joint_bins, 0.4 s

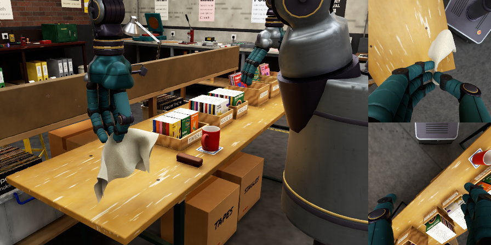R joints -12 48 -5 93 -23 45 -64, 722 -89 289, 0 0 -100, 0 100 0, 202, tips 0 -119 232, 37 116 235, 0 116 235, -37 116 235. L joints 61 17 -3 127 -25 19 -12, 253 638 236, 0 1 -100, -88 -47 0, 0, tips 0 25 228, 37 4 230, 0 -3 234, -37 6 229. Torso joints 242. Camera -665 612 580, 92 -19 -33, -20 -98 1

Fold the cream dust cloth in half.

128 128 128 128 128 128 128 255 128 128 128 128 128 128 128 128 128 128 128 128 119 124 109 144 132 114 166 0 128 128 128 128 128 128 128 128 128 128 128 128 128
